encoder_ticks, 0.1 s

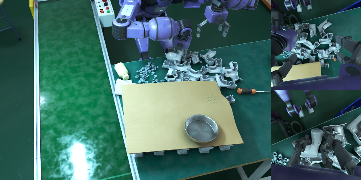R joints 127 60 -77 117 -71 83 -59, 470 13 58, -21 11 -97, 57 82 -3, 49. L joints 131 69 -53 104 -71 115 -110, 558 125 252, 0 0 -100, 0 100 0, 128. Torso joints 215. Camera 1582 -552 1185, -61 16 -78, 23 97 1
3497,2726,1174,3383,1242,2987,1371,49,3536,2838,1450,3229,1242,3362,802,128,215

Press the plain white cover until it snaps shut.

3498,2725,1174,3385,1241,2987,1373,50,3536,2838,1450,3230,1241,3361,802,128,215
